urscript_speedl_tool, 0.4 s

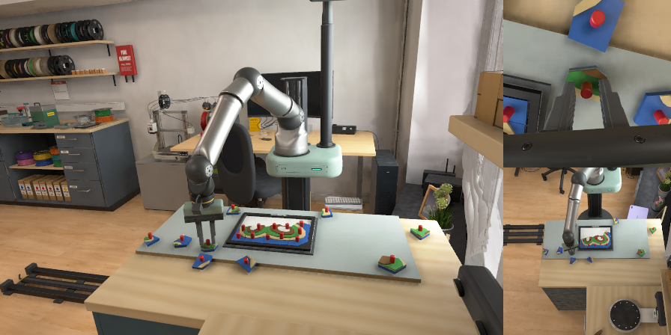R -163 501 852, 0 100 0, -100 0 -8, 24. Base. Camera 544, -2 31 95, 100 6 0

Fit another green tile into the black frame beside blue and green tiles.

speedl(in_tool([0.000, 0.000, 0.001, 0.00, 0.00, 0.00]), a=5)
rq_move(254)
set_base([0.000, 0.000, 0.000])
